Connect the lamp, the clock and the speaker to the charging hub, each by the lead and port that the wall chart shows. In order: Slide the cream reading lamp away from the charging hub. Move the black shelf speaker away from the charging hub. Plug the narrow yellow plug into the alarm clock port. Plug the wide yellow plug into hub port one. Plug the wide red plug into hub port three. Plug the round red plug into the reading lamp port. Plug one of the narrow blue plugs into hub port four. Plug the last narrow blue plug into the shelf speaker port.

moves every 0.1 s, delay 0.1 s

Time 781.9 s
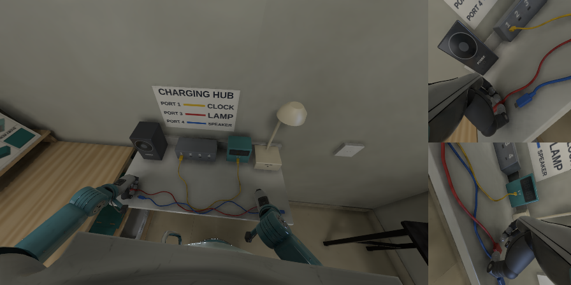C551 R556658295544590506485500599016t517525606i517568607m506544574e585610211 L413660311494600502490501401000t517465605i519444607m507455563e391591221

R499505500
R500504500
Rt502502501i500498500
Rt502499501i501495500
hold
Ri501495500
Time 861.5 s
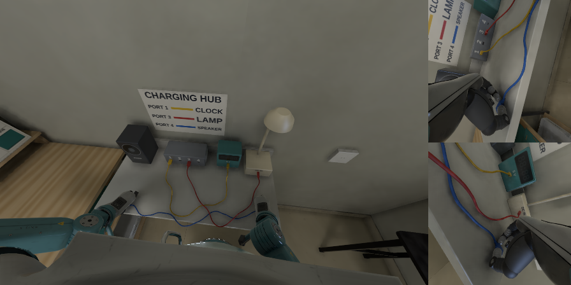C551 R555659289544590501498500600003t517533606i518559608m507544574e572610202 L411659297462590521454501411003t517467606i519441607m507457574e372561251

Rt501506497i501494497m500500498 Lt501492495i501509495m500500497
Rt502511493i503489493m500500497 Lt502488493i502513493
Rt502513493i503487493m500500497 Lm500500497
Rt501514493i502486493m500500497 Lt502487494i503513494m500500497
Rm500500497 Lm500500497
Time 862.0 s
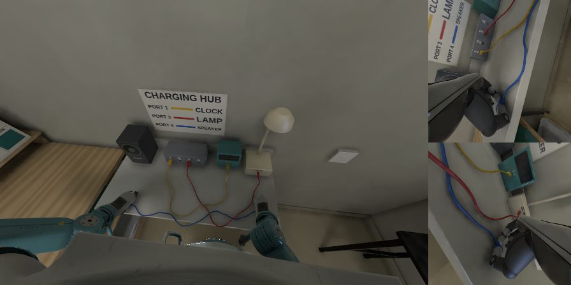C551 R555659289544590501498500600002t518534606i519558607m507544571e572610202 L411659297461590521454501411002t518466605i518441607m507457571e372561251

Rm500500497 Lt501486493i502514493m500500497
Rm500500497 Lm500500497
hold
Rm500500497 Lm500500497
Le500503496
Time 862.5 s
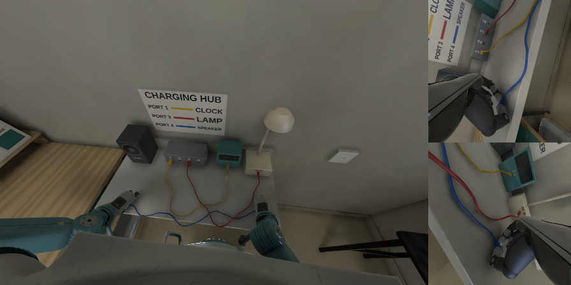C551 R555659289544590501498500600002t518534606i519558607m507544567e572610202 L411659298462590521454501411001t518466606i521442607m507457566e372561252

Rm500500497 Le500504493
Lm500499498e500505490
Le501506489
Rm500501499 Le501507487
Le501507487
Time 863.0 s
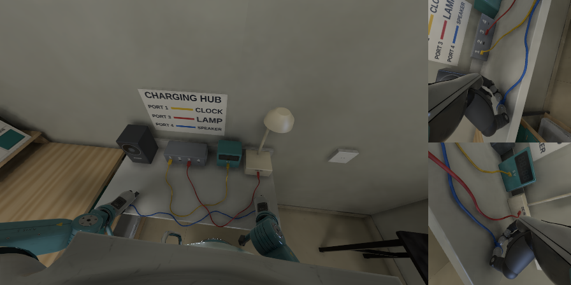C551 R555659289544590501498500600002t518534606i519558608m507544563e572610202 L411659298462590521455501411002t518466606i521442607m507456563e372562248

Le501507487
Le502507486
Le503509483
Le503509483
R500500499 L500502498
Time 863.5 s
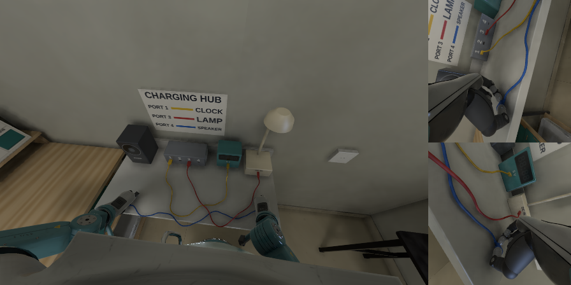C551 R555659289544590501498500600002t518534606i519558608m507545563e572610202 L411659298462590521455501411002t518466606i521442607m507456563e372565241

R500497499 L500500499t503486492m500499500
R500490499 L500496499
R499484500500499500500t501510495i502490494 L500492500
R494482500500493500500t500506497i501494496 L500486502t502490495i499510494
R487482500500486500500 L500484505500502500500t501494497i498506496m500500499
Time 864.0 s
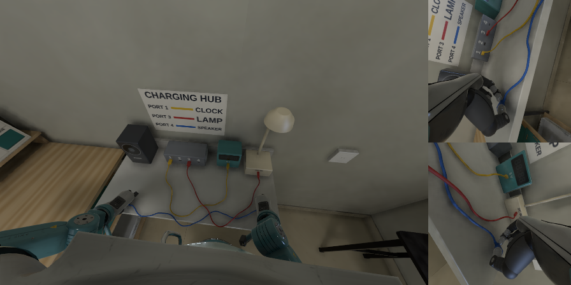C551 R555654289544590501496500600002t518534606i519558608m507545563e572610201 L411656297461590520454501411002t518466606i521442608m507455563e372564240

R480485501500479500500 L499488509500510500500i499506497
R476488503500475500500 L498493513500517500500i501505497
R475490504501473500500e526498513 L497497516500520500500
R475491504500472500500t501507497i502492496 L497498517500521499500
R475491503500472500500t501506497i502493496 L498498518500521499500i501506497m500500501
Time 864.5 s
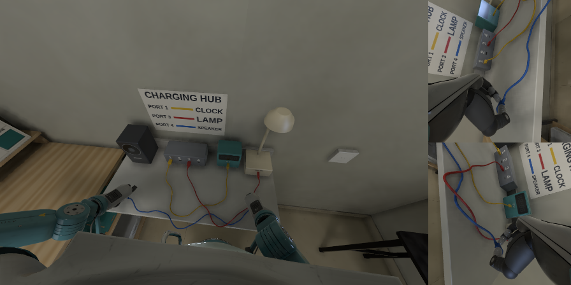C551 R544647291540589520456500590002t518534606i518558608m507545563e581609204 L411652304468590529434501425003t519466606i518442607m507455562e370554246

R473491504500472501500t501508496i502491495 L498498519500521499500t501491496i502508496
R466492508500473501500t501509495i501490494 L497497520500521499500t501490495i502509495
R459494513500474501500t501511494i501489493 L497497520500521500500t501488494i502510494
R454496518500474501500t501512493i502488492 L497498520500521500500t501487493i502512493
R451498522500474501500t501514493i503487492 L496498519500521499500t501486492i502513492
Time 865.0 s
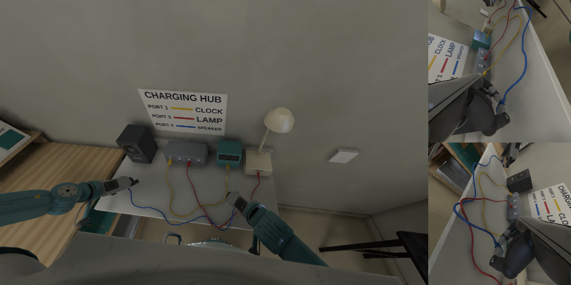C551 R525643296526589537419500558002t518534606i518558608m507545563e588610218 L410650314482590539411501455003t519466606i519442607m507455563e369552248

R449499524500475501500 L496499518500521499500
R449500525500475500500 L497499518500521499500t502485492i500514491
R450501528500476501500t501514492 L498498519500521499500
R453504531499477501500 L499498519500521500500
R460508537499485501500 L499498519500521500500
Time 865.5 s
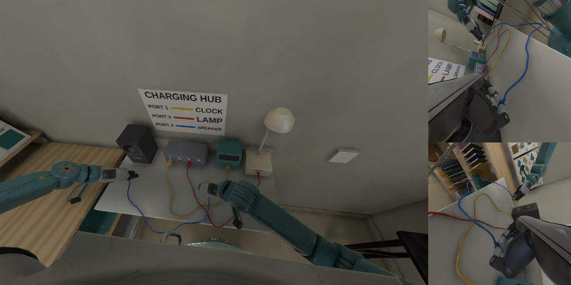C551 R499644309507589545401500517002t518534606i518558608m507545563e580610245 L409649324499590544400503492002t518466607i518442607m507455563e372563248

R469512542 L499499519500519500500
R479514541 L500501518500512499500
R487513536 L501503516499505500500
R494510528 L501504514t501489494i502511494m500500499
R498507521 L501504513t500493497i501507497
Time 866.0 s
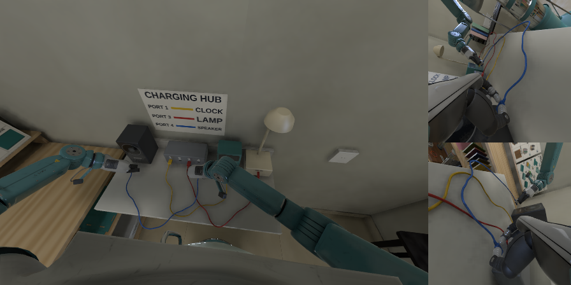C551 R486650328503590544400500508002t518534606i518558608m507545563e566604264 L409650334509590542401503515002t519466607i518442607m507455563e379574257

R500504515t501512493i503488492 L502503510
R501503511t500508496i502492495 L501502508
R500502506t499506497i501494496
hold
Rt500506497 L500500500
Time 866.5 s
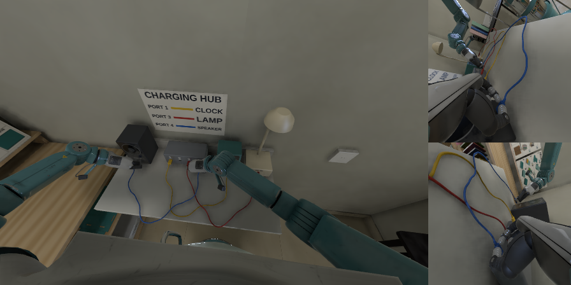C551 R486652335503590544400499508002t518534606i518558608m507545563e563602268 L409651338509590542401503515003t518466607i518442608m507455562e382577261

Ri501494497
hold
hold
hold
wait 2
R498499500498500500500 L500500501498501502500
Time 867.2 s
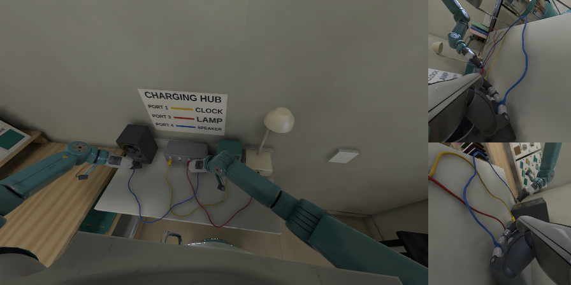C551 R486652335503590544400499508002t518534606i518558608m507545563e563602268 L409651338509590542401503515003t518466607i518442608m507455562e382577261

R496498501496500501500 L501499502496502504500
R495497502495500501500 L501499503495502506500
R496498502495500501500 L501499503496502506500
R497498501496500501500
L500499500499500501500
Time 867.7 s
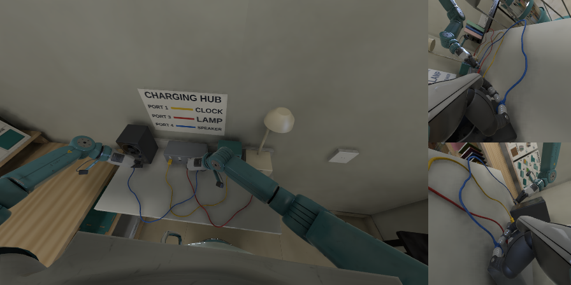C551 R484651335501593538400498508002t518534606i518558608m507545563e561600270 L410651339503593536402496518003t518466607i518442608m507455562e382576264

hold
hold
Ri501493496
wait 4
R501500501 L501500501
R501501502 L501500502499500500500
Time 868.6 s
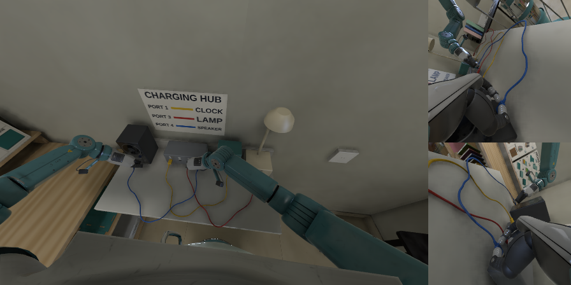C551 R484651335501593537400498508002t518534606i518558608m507545563e561600271 L409651339502593536402496518003t518466607i518442608m507455562e382576265

R501501503500501499500 L502500502
R499500503 L502500502
R498500503500500500500 L502500503
R498500503e500495505 L501500503
R499500503500500498500e500493508 L500500504500500499500
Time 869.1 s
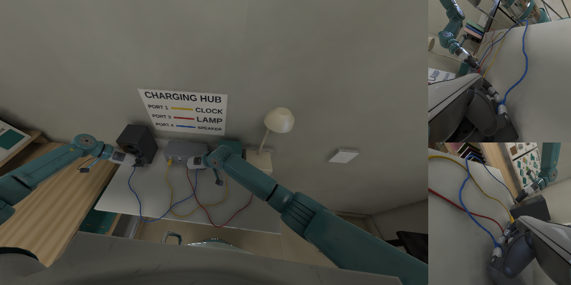C551 R484651336502593537400499509002t518534606i518558608m507545563e560599272 L410651340503594535402496518003t518466607i518442608m507455562e383577266

R500500504500500497500e499493509 L500500504500500498500
R501500505500500501500t500507497i502492496 L499500504500500501500t499492496i502508496m500500501
R502499506501500505500t500509496i502491495 L499499505501500505500t499491495i502509495
R503499506t499511495i502489495 L499498506501500503500t499489494i502511494
R503499506500500499500t500512494i502488494 L500499506500500499500t500488493i502512492
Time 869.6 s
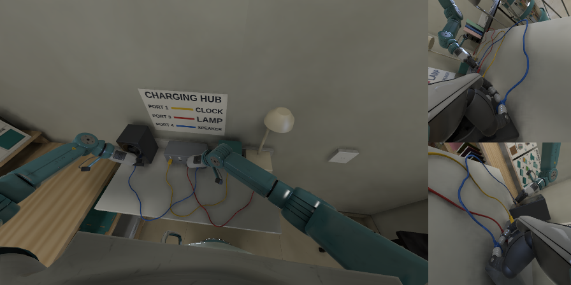C551 R484651338501593537400498509002t519534606i519557607m507545563e561597274 L410651341501594535402494518003t518466607i519442608m507455563e384577268

Rt499514493i502487493 L500500506500500498500t500486493i502513492
Rt500515492i502486491 Lt500485492i503515491
hold
Li500514491
hold
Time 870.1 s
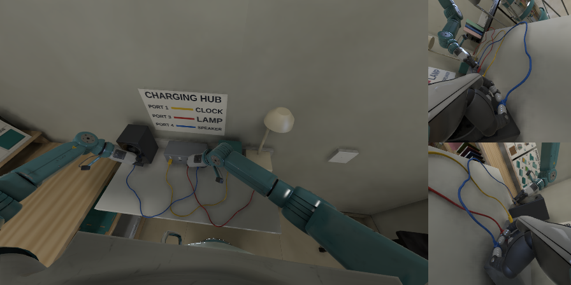C551 R484651339502593537400498509002t518534607i518557608m507545563e561597275 L410651342502594535402495518002t518466607i520443608m507455563e385577268

hold
hold
hold
hold
R502502504 L500500504
L500500503t501488493i502511493
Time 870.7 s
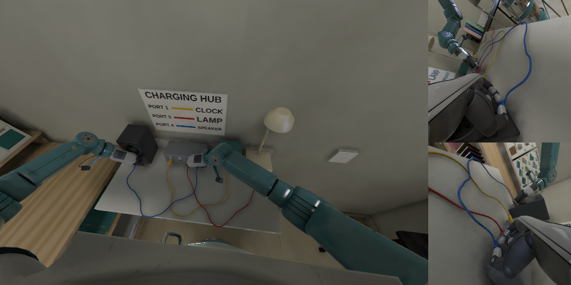C551 R484651339502593537400498509002t518534607i518557608m507545563e561597275 L410651342502594535402495518002t518466607i519443608m507455563e385577268

R502502505500500503500 L500500502t500496498i500504498
R502501506501500504500 L500501501t500501500i500499500
R503501507500500498500 L501501500t500502500i498498500
R503502506499501491500e494490511 Lt500503501i500498500
R503502506500501496500e502491510 L501503500504499498500t500503501i500497500
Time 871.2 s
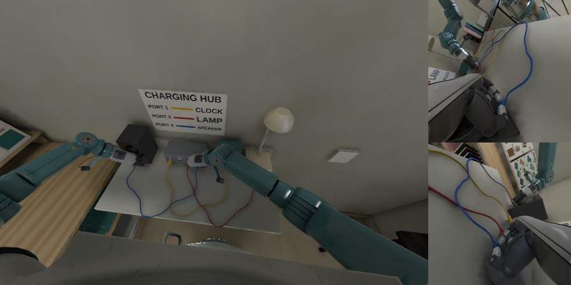C551 R483651339500593537400497508002t519534607i518557608m507545563e560597275 L410651342502594535402495518004t518467607i520441608m507455563e384577268

R504501505501500505500 L501504499508497496500t500503500i499497500
R504500504501500505500 L502504498511496495500t500501500i499497500m500501502
R504500504500500499500 L502503498511496495500i499498500
R503500504 Lt500499500i499499500m500501504
hold
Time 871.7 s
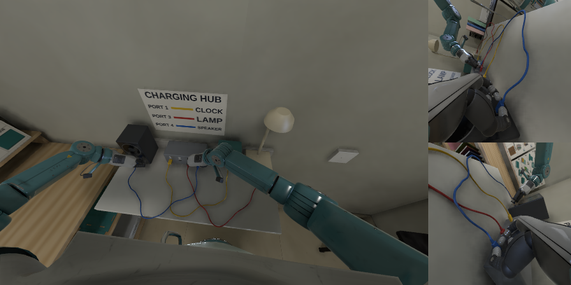C551 R484651340501593537400498508002t519534607i518557608m507545563e562595277 L411652341506588548401500513008t518470607i519438608m507455564e383579261

Lt500500499m500500504
Lt500497499i500503500m499501508
Lt500495500i500505500
Lt500495500i500505500
Li500505500
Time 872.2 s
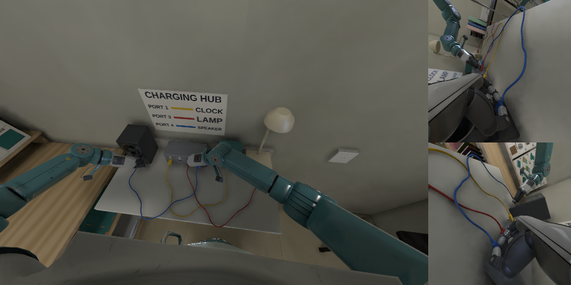C551 R484651339502593537400499508002t519534607i518557608m507545563e561595277 L411652341506587549401500512004t518467607i518440608m506457573e383579261

Lt500500498i500503498m500499500
Lt501494495i502508495m500500498
Lt501488492i503512491m500500497
Lt501486492i502512492m500500497
Lt501485492i501513492m500500497
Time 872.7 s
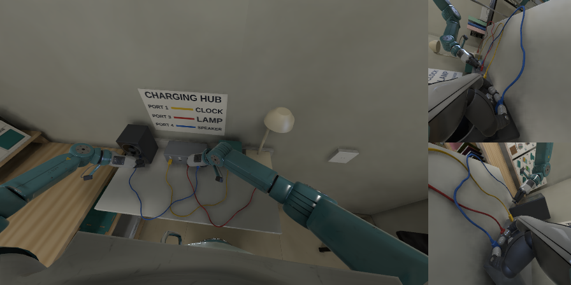C551 R484651339502593537400499508002t519534607i518557608m507545563e561595277 L411652342506587549401500512002t518466606i520443607m506457572e383579261

Lm500500497
Rt498515491 Li497512493m500500497
L501500501m501500497
hold
L500500502t502486492i497513492m500500497
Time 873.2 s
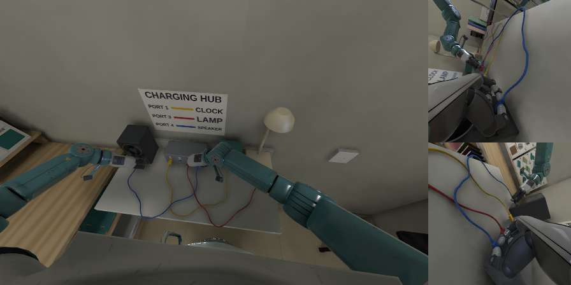C551 R484651339502593537400499508002t519534607i518557608m507545563e561595277 L411652341506587549401500512000t518465606i524443608m506457568e383579261

L499500503
L499499505
L500498507t503486493m500499498
L500498508501500500500
L500498508501500501500
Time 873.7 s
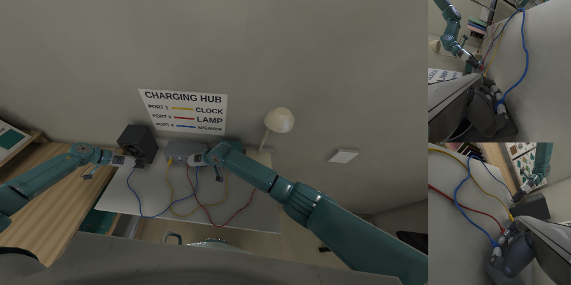C551 R484651340502593537400499508002t519534607i518558608m507545563e561595278 L410652342507587549401500513000t518465605i522444607m506457565e383579262

L500498508501500504500
L500497507501499505500
L500498507501499498500
L501498507500499491500
L501498507500499497500
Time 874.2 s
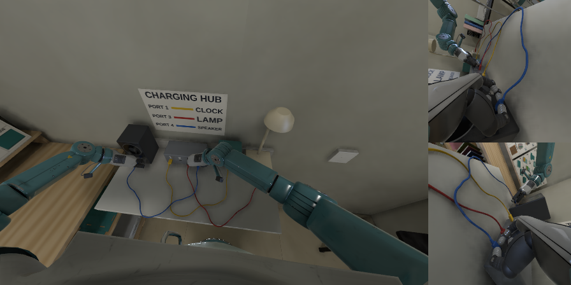C551 R484651340502593537400499508002t518534607i518558608m507545563e561595278 L410652343505587549401498513000t519465606i522444607m506456563e383579262

L501498508501500506500
L501498508502500505500
L501497508501499499500
L500498507501499497500
hold
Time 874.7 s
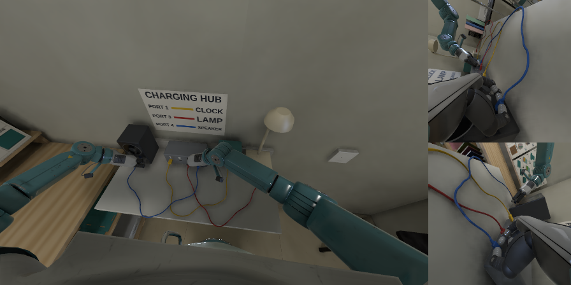C551 R484651340502593537400499508002t518534607i518558608m507545563e561595278 L411652343506587549401499513000t519465605i522444607m506456563e383579263

hold
hold
L501498507500499500500
hold
hold
R502500503 L502497507500499497500t503486493i499513493m500499499
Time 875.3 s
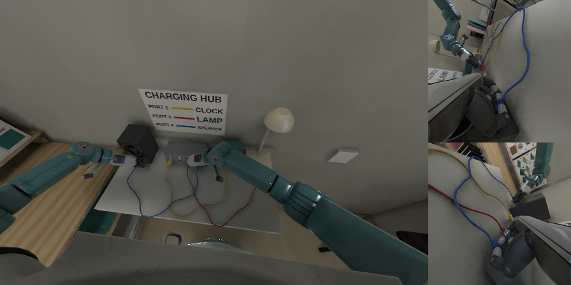C551 R484651340502593537400499508002t518534607i518558608m507545563e561595278 L411652343507587549401500513000t519465605i522444607m506456563e384580263

R502501501 L503496506500499496500
R502500499 L503497506501500500500
R501500496t499514492i504485490 L501497506501500503500
R501500495 L500497506500499497500i502512493
R500500495 L499498506500499491500
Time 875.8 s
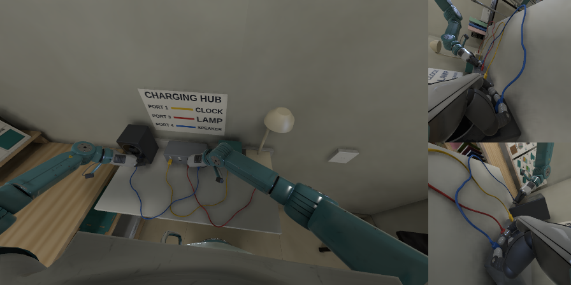C551 R484651339502593537400499509002t516534607i518558608m507545563e562595277 L412652343508587548401502513001t521465605i519443607m506455563e384580263

L499499505501499497500
L500499504501499506500t499487494i498514491
L500498504501500505500
Rt503513493i503487491 L500498504501500499500
Rt502509495i502491494
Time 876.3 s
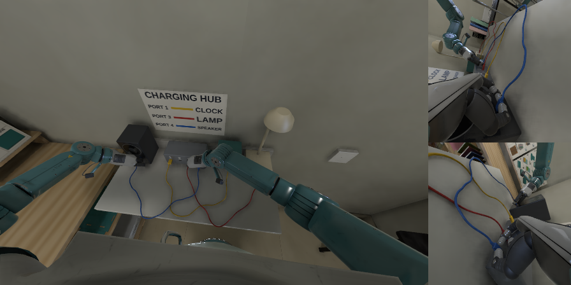C551 R484651338502593537400499509002t514534607i518557607m507545563e562596276 L411652344509587549401503513001t521465605i520443608m506455563e384580263

Rt502507496i501493496 Lt501487494i501513492
Ri501494497
Ri501495498
Rt502508495 L499497506
hold
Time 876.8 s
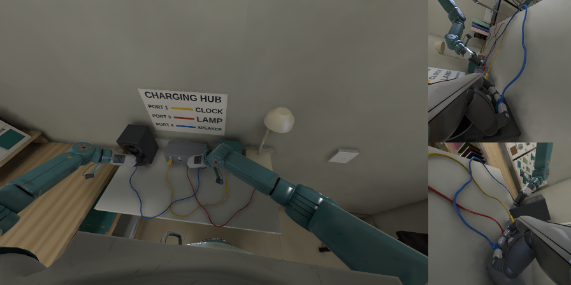C551 R484651338502593537400499509002t515533608i519556606m507545563e563596276 L411652343511587549401505513001t521464605i519443608m506455563e385581263

hold
hold
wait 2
L498497505
L498497506500499501500
L498497507501499504500
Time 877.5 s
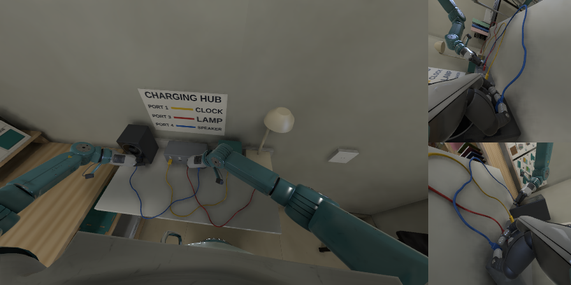C551 R484651337502593537400499509002t515533608i519556606m507545563e563596276 L411652343511587549401505513001t521464605i519443608m506455563e384581263

Rt502509494i500496499 L499497508501499506500
L499497508501499499500
L499498508500499491500t500488495
R500501501 L499498508501499496500
Rt502507496i501493497 L500497508502499506500
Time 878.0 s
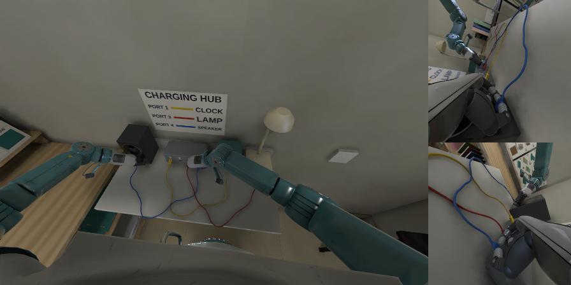C551 R484651338502593537400499509002t516534606i518558608m507545563e563596276 L411652344513587548401507513001t521464605i519443608m506455563e385581264

L500496507501499505500
L500496508501499499500
L500497508501499497500
L500497508501499498500
hold
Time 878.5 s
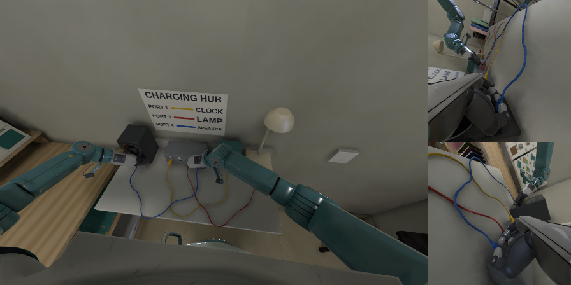C551 R484651338502593537400499509002t517534606i518558609m507545563e563596276 L412652344510587549401504513001t521464605i519443608m506455563e385580264

hold
Lt499488495i502514491
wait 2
L500497506
L500497504t499491496i501511493
Ri502492495 L500498502t499497499i500504498
L500498502t500501500i501500500
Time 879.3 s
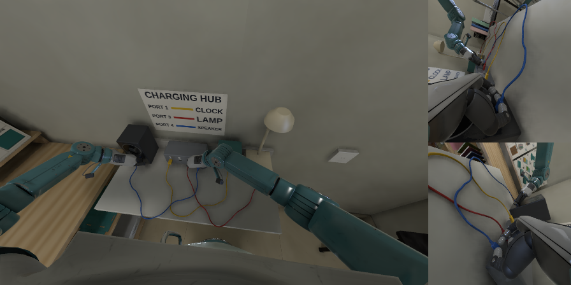C551 R484651337502593537400499509002t517534606i518558609m507545563e563596276 L411652344510587549401504513001t521465605i519443608m506455563e384580263

L499498502t501501500i501499500
L499498502t501502501i501498500
L499495500t500503501i500498499
L499491498
L498486494t498504501i499495500m500501504
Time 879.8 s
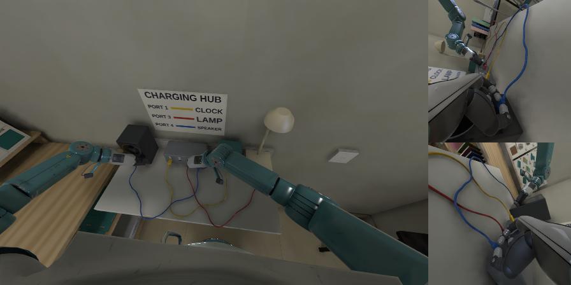C551 R484651337502593537400499509002t517534606i519558609m507545563e562596276 L411650343510586549401504513006t522468606i520440608m506455563e384580262

L497481488t497502500m500501506e487486486
L492475478t497507500i498492500
L487471470t498501500i499497500m500500506
Rt502506497 L486474471t498506500i498494500m500500506
L489481476t497507500i498490500e484457490
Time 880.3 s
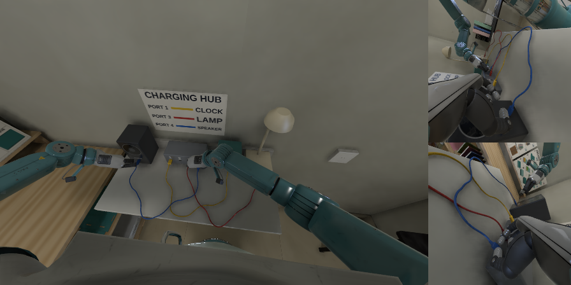C551 R484651337502593537400499508002t517534606i519558608m507545563e562596276 L407638333509586550401504512014t518474607i518433608m506456570e375568254

L490485478e487451499
L490485479t498506500
Re499501500 L491485477t500503500i500499500e498437518
L488483474t500507505i499495505e504439518
L481479471t500508508i499493508e506447508
